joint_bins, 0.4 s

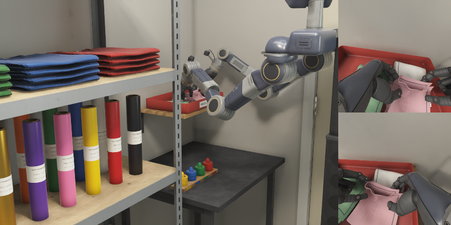R joints 9 60 -3 59 27 -89 26, 673 -162 1101, -10 57 -81, 95 -18 -25, 26, tips 15 26 124, 24 68 125, 6 67 125, -10 41 66, -21 39 61. L joints -5 58 -25 58 28 -66 64, 684 -68 1095, 5 -72 -69, -94 -27 22, 26, tips 15 -26 124, 24 -67 125, 6 -67 125, -10 -41 66, -21 -39 60. Torso joints 674. Base. Camera -527 1656 1490, 59 -77 -22, -79 -61 -2

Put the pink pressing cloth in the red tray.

127 130 125 128 125 127 127 69 128 128 128 128 128 128 128 128 128 128 128 128 128 128 128 127 133 127 121 128 126 123 70 128 128 128 128 128 128 128 128 128 128 128 128 128 128 128 128 128 128 128
